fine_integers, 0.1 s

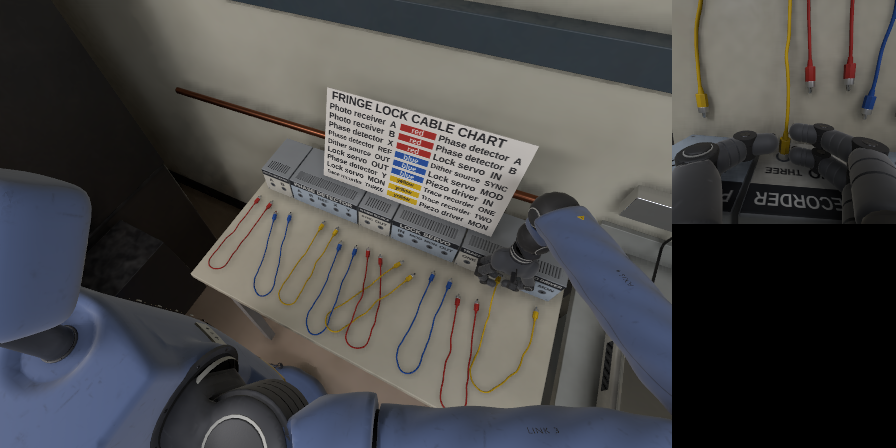R 679 -538 44, 1 0 -100, -4 100 0, 12, tips 0 -18 158, 15 15 160, -15 17 160. Base. Camera 134 -369 1001, 45 31 -84, 47 -88 -7
67897,-53768,4383,-568,31266,-17,1181,0,-1825,15848,1517,1524,15996,-1517,1689,16010,0,0,0

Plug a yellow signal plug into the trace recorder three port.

67334,-55005,5992,-578,31277,-12,1772,0,-2025,15848,1517,1924,15996,-1517,1945,16011,0,0,0
